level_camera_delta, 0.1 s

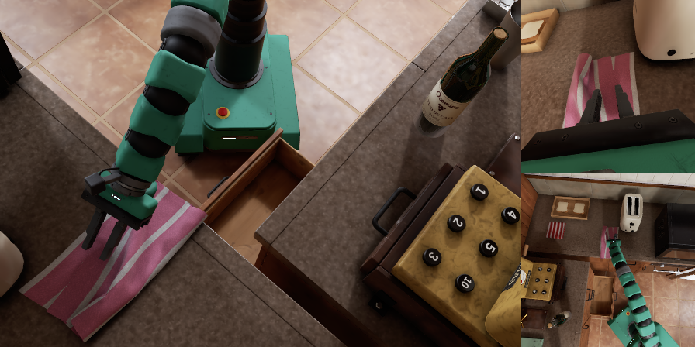R -172 928 277, -39 62 -68, -87 -1 49, 26. Camera 1874, 11 90 42, 99 -12 0

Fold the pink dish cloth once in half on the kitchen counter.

R491508472496492502500
